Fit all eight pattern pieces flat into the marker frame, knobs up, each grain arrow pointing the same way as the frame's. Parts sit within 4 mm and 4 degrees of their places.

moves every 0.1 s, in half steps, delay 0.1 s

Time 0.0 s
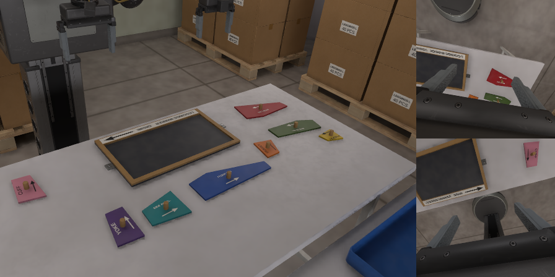C534 R432601485500600500419500441110e369518478 L515609564501600500581499559110e503523625

hold
B505500503
B517500510
B533501520
B545501528
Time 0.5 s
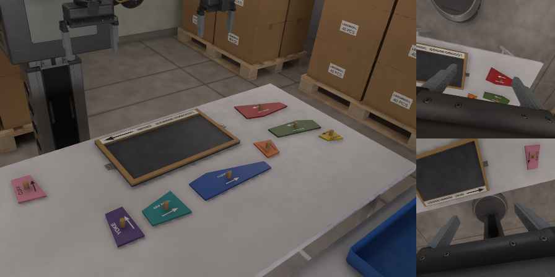C534 R436600483501600499420500440110e372518476 L517608564501600500580499560110e504523624

L510506493 B552501530
B553501530
B545501528
B533501521
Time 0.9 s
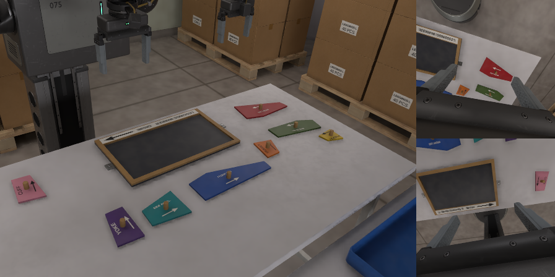C534 R460601470500600500426500433110e394518460 L533609559500600501574499567110e513523619

L492496506 B517500511
L492496503
hold
hold
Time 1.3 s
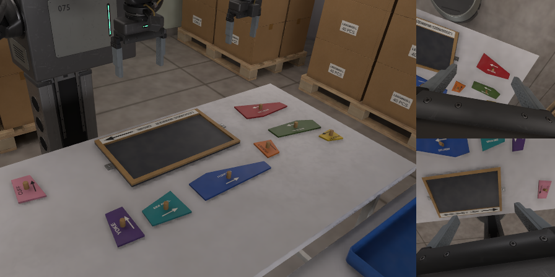C534 R467601469500600500428500431110e404518453 L537609559500600501572499569110e517523617

hold
hold
hold
hold
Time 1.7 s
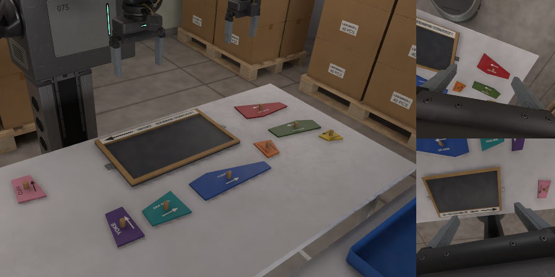C534 R467601469500600500428500431110e404518453 L537609559500600501572499569110e517523617

hold
hold
hold
R504510492500504500485
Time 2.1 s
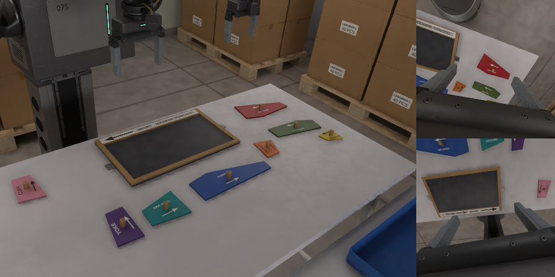C534 R466601469500600500428500431110e404518453 L537608559500600500572499569110e517523617

R508522484500512500469
R514540468500522500500
R522558452500532500460
R530578436500544500500
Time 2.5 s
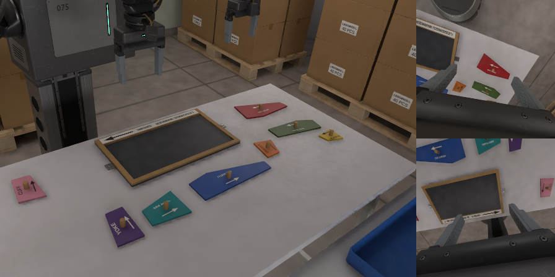C534 R468607464500600500420500439083e406521451 L537608559501600500572499569110e517523617

R537592426500552500473
R539600422500554500500
R538600423499554498483
R536600421499554498500
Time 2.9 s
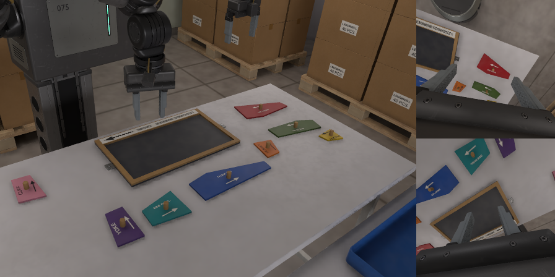C534 R476626449499600501404499472042e415535443 L537609559500600500572499569110e517523617

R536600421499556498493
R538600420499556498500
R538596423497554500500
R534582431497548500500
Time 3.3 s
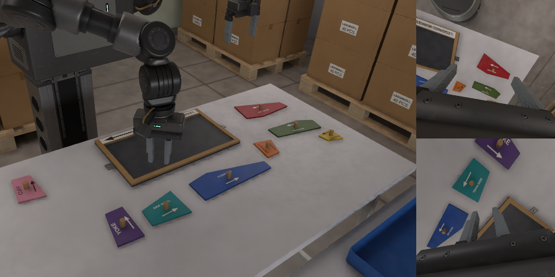C534 R484647432499600501401499512028e423554438 L537609559501600500572499569110e517523617

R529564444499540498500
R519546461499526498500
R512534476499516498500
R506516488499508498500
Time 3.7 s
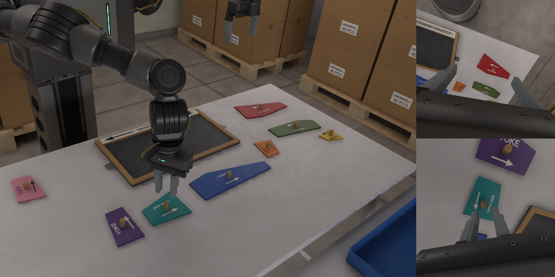C534 R488660422499600501407499537028e431569440 L537609559500600501572499569110e517523617

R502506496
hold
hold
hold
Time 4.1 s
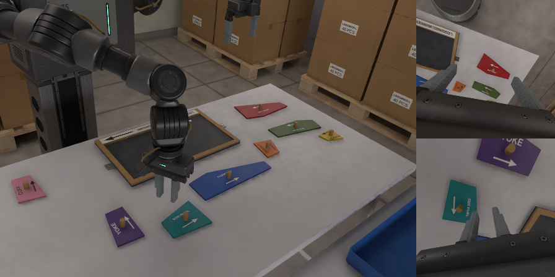C534 R489662421500600500408500539028e432572440 L537609559500600500572499569110e517523617

R495490496499508498500
R487480492499518498500
R474476482500536500500
R462478476500552500500
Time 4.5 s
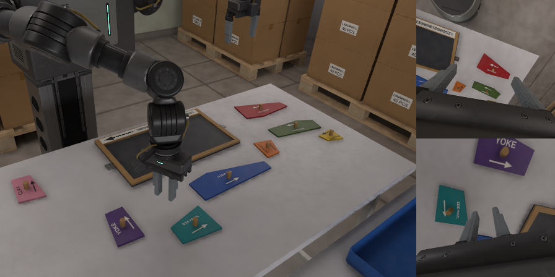C534 R487659420500600500412500547028e430570438 L537609559500600500572499569110e517523617

R452486468500568500500
R444496461500580500500
R440502459503586500500
R442502461502586499500
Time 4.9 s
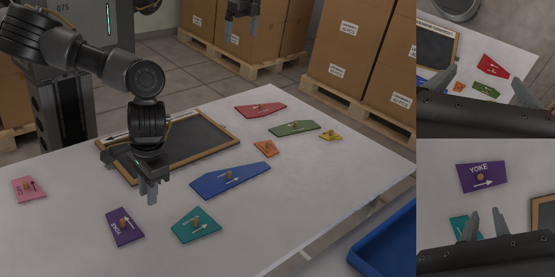C534 R477657413500600500447500585028e421569430 L537609559500600500572499569110e517523617

R447508465500576500500
R454516472501564502500e463506473
R470520482501544502500e475504483
R485518489498526501500
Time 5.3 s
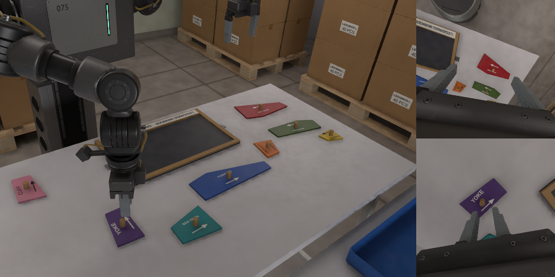C534 R466659406500600500496500600028e410571421 L536608559500600500572499569110e517523617

R492512496498512501500
R496504498500504500500
hold
R500500500
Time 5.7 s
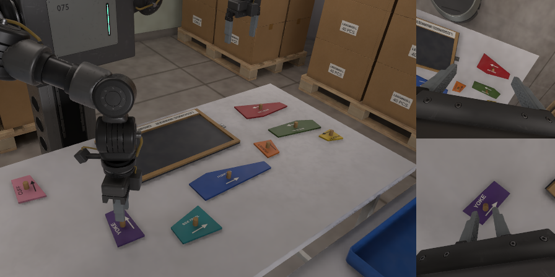C534 R465661405500600500505500600028e408573420 L537609559500600500572499569110e517523617

R501502502
R501516502
R500530500
R500536500
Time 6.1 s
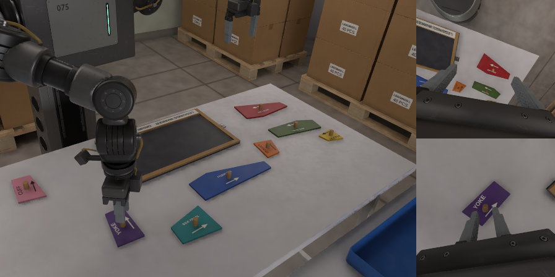C534 R465664405500600500505500600028e408573420 L537609559500600500572499569110e517523617

R500532500
R497524500
R497514500
R500506500
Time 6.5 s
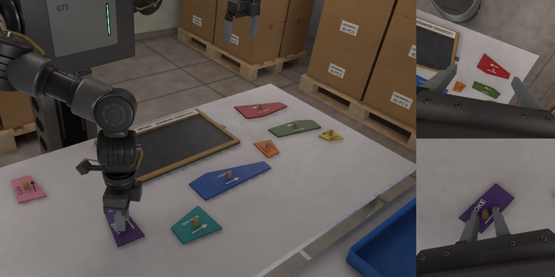C534 R465670405500600500505500600028e409578419 L537609559500600501572499569110e517523617

hold
hold
R500500500500500500472
hold
hold
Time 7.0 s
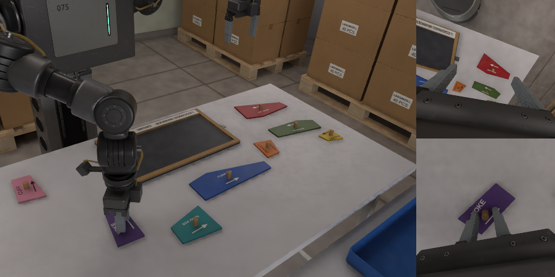C534 R465670405500600500505500600021e409578419 L537609559500600500572499569110e517523617

hold
hold
hold
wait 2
R500478500
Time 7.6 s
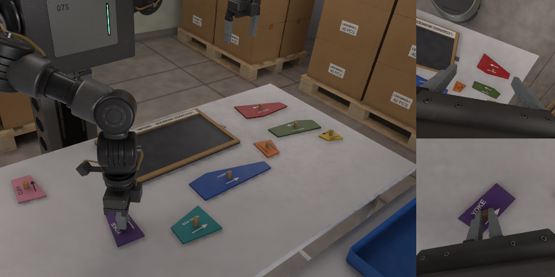C534 R465670405500600500505500600012e409578419 L537609559500600501572499569110e517523617

R498456501
R497442512500494500500
R494446529500484500500
R492460553500470500500
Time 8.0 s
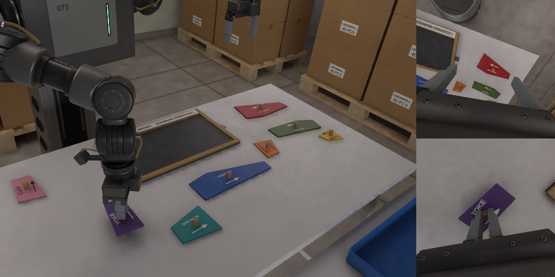C534 R464660408500600500499500600012e407571419 L537609559500600501572499569110e517523617

R487478577500456500500
R481490603501442502500
R480496621501432502500
R479500630501426502500
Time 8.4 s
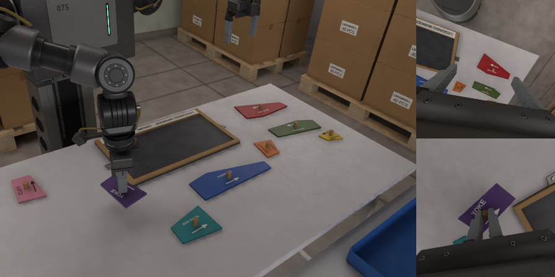C534 R462657424500600499467501594012e404567419 L537609559500600501572499569110e517523617

R478500633502426499500e517478517
R478500633503426500500
R478500633501424502500
R480500631501426502500
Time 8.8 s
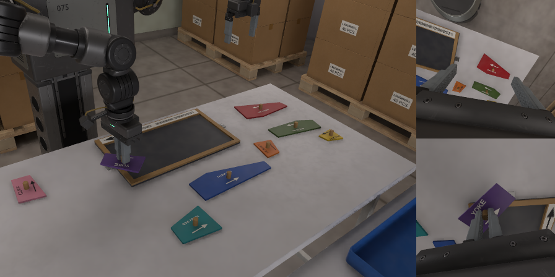C534 R457657452500600500423501564012e408563422 L537609559500600501572499569110e517523617

R480502629501428502500
R481508613501436502500
R484516593500446500500
R489520565502464499500
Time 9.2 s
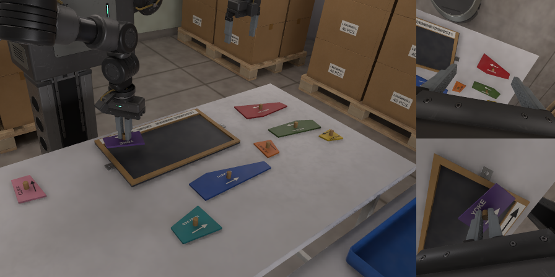C534 R453658477500600499402500519012e420561432 L537609559500600501572499569110e517523617

R492522540502478499500
R496526518501490502500
R499530506
R500524500
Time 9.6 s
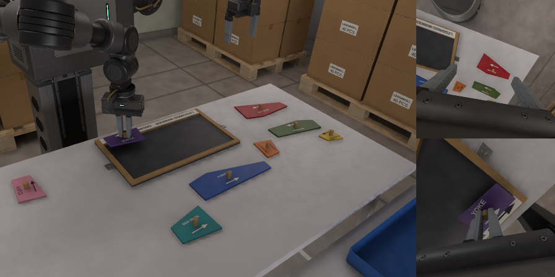C534 R452663485500600500400500504012e427565437 L537609559500600501572499569110e517523617

R500514500
hold
hold
hold
R502502499
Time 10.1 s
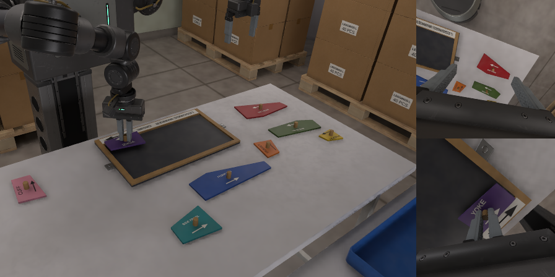C534 R452666485500600500400500504012e428568437 L537609559500600500572499569110e517523617

R502506499
R500508500
R498508501
R496508501
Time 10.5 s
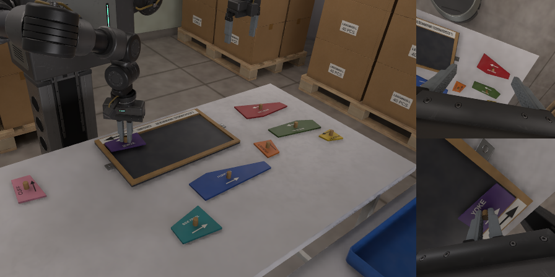C534 R452667485500600500400500505012e428569437 L537609559500600500572499569110e516523617

R496508501
R496506501
R497504500
hold
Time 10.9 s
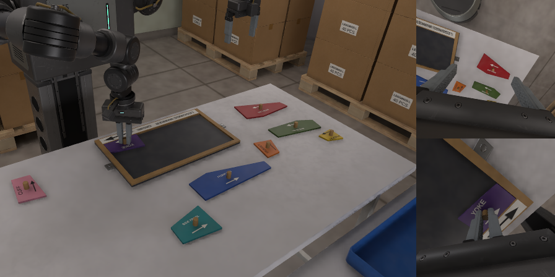C534 R452669485500600500400500505012e428570437 L537609559500600500572499569110e517523617

hold
R500502500500500500515
R500502500500500500507
hold
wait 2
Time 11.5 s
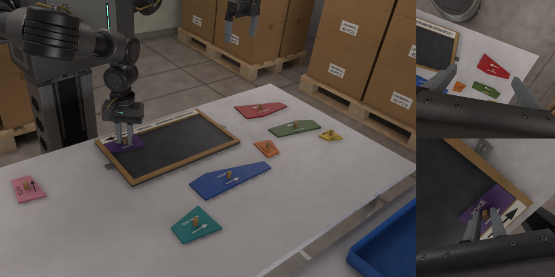C534 R452669485500600500400500504027e428571437 L537609559500600500572499569110e517523617

hold
R497488500500500500510
R497468500e492466499
R496452495500504500500
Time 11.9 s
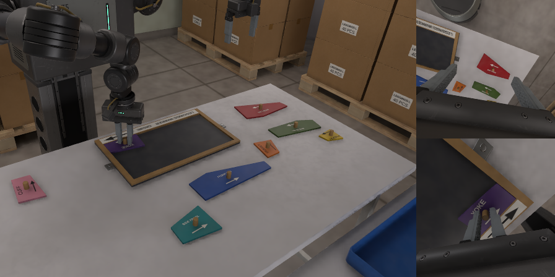C534 R452668485500600500400500504019e428570437 L537609559500600500572499569110e517523617

R492450486500510500500
R479460468500522500500
R467474448500538500500
R451486427500554500500
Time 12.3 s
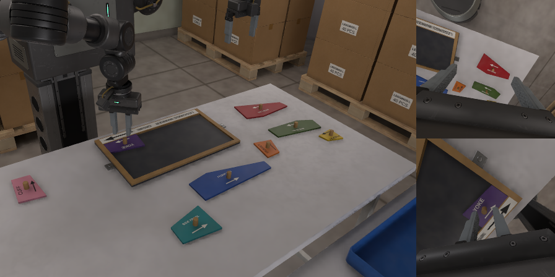C534 R450659482500600500401500513029e423561434 L537609559500600500572499569110e517523617

R438496412500568500500
R425500404500576500500e392498428
R420500405500576500500e381496433
R417500410500576500500e379502443
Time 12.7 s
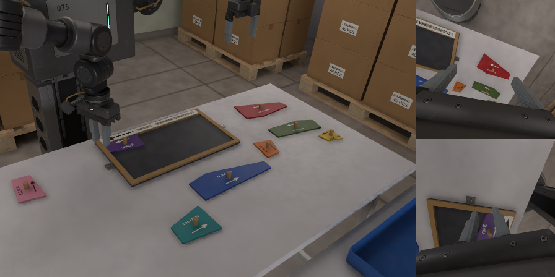C534 R437657464500600500417500556029e404561420 L537609559500600500572499569110e517523617

R413500412500578500500e372508450
R408500416500578500500e364508461
R406500420501578502500e363512472
R411504429501572502500e370516481
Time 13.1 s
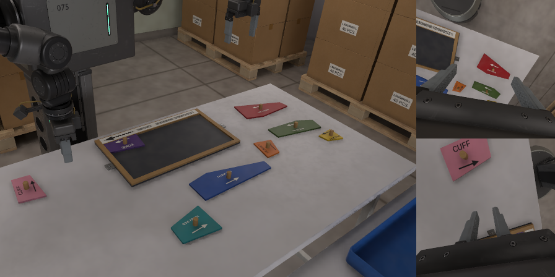C534 R419657446501600500460500592029e377562410 L537609559500600500572499569110e517523617

R420514442498560501500e390518489
R438520456498546501500
R461520474498530501500
R479516485498516501500
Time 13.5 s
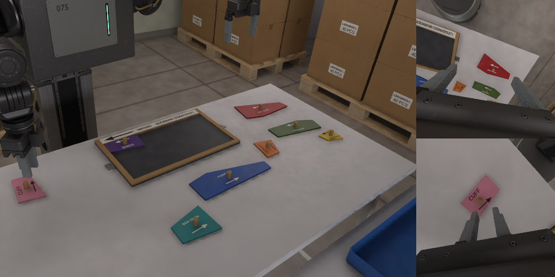C534 R402659433501600500504500600029e353566407 L536608559500600500572499569110e517523617

R494508495500506500500
R499502498
hold
hold
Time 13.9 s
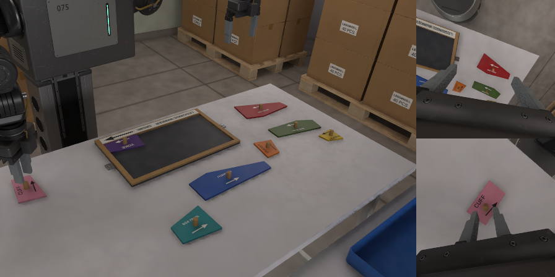C534 R399662431501600500512500599029e349568407 L537609559500600500572499569110e517523617

R501514502
R501530502
R500536500
R500532500
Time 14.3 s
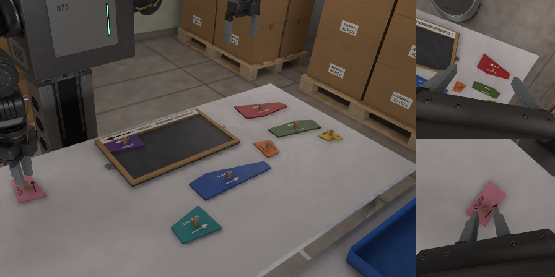C534 R399665431500600500512500599029e350570406 L537609559500600500572499569110e517523617

R500522500
R500512500
R498506501
R498502501
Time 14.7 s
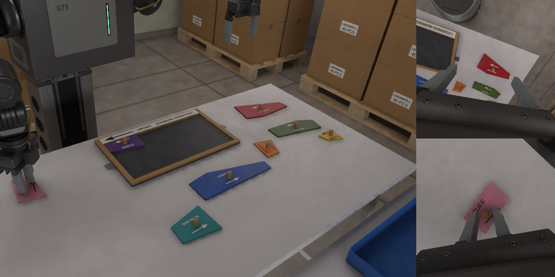C534 R399670431500600500512500599029e351574406 L537608559500600500572499569110e517523617

R500500500
R500500500500500500472
R500500500
hold
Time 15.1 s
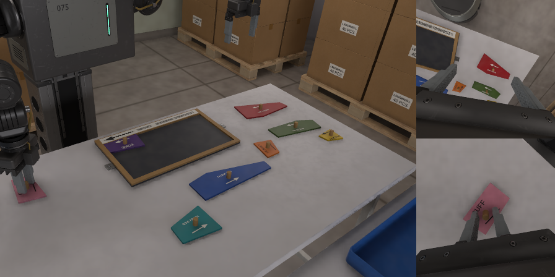C534 R399670431500600500512500599020e351574406 L537609559500600501572499569110e517523617

hold
hold
hold
R500478500
R501456502
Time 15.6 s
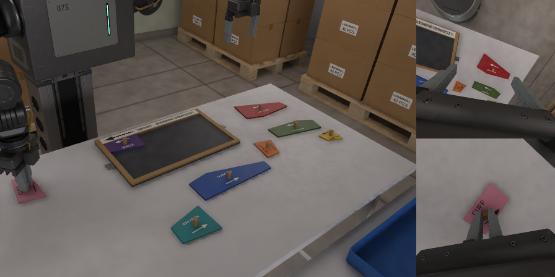C534 R399670431500600500512500599011e351574406 L537609559500600501572499569110e517523617

R511444505498494501500
R524446509498484501500
R546462518501468502500e555462507
R570478528501454502500e584470506
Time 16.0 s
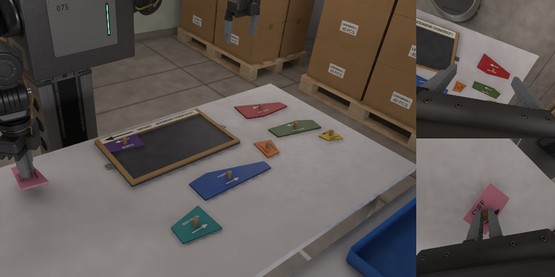C534 R403659433500600500504500600011e352567407 L536608559501600501572499569110e517523617

R593490536500440500500e609480510
R610496541500428500500e625486518
R615500545500422500500e629490527
R616500546502422499500e622494534
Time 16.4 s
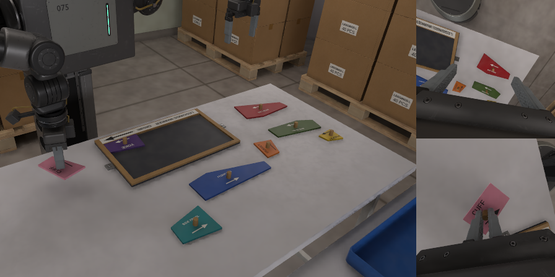C534 R423657440499600500458500591011e374562409 L537609559501600501572499569110e517523617

R616500546500422497500
R615500545500422497500
R615500545499422498500
R614500543500424500500
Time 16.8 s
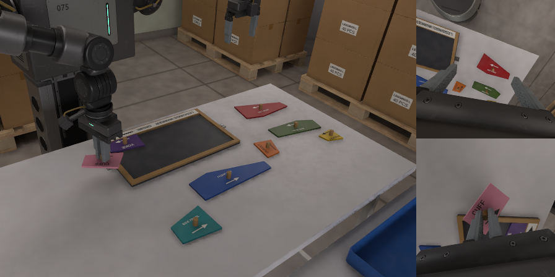C534 R447657450500600500415500553011e399561417 L537609559501600501572499569110e517523617

R600508538500432500500
R582516531500444497500
R555520521500462497500e548508539
R534520512499476498500
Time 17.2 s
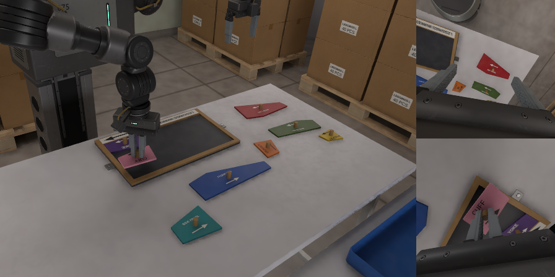C534 R468659457500600500401500510011e418563429 L537609559500600500572499569110e517523617

R514524505
R504530502500496500500
R499524498
R499512498
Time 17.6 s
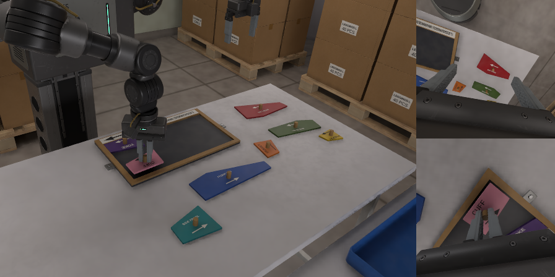C534 R471665459500600500400500503011e423565433 L537609559500600500572499569110e517523617

R499504498
hold
hold
hold
R500504500
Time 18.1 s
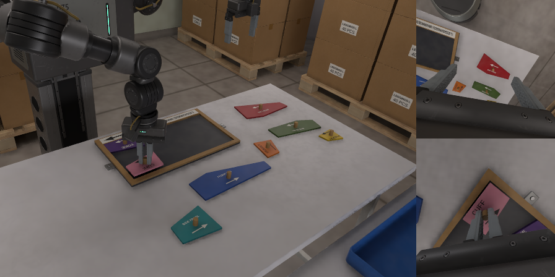C534 R471666458500600500400500503011e423567433 L537609559500600500572499569110e517523617

R500506500
R498508501
R498508501
R499508498
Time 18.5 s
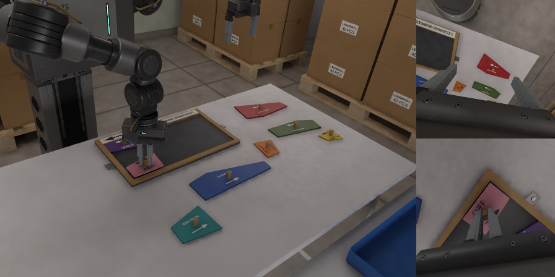C534 R470667458500600500400500503011e424568433 L537609559500600500572499569110e517523617

R500506493
R500506493
R500504497
R500502500
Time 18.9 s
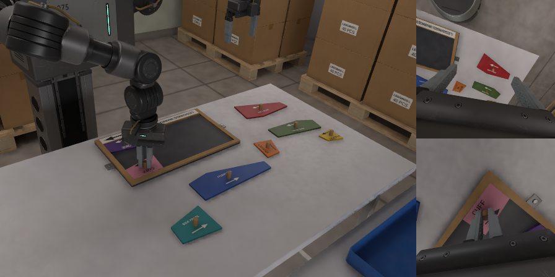C534 R470668458500600500400500503011e423569432 L537609559500600500572499569110e517523617

hold
hold
R500502500500500500514
R500502500500500500507
hold
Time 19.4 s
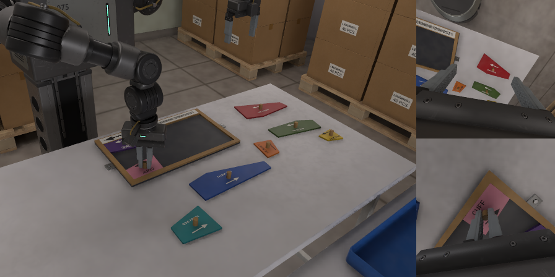C534 R470669458500600500400500503018e423569432 L537609559500600500572499569110e517523617

hold
hold
hold
R498488501500500500510
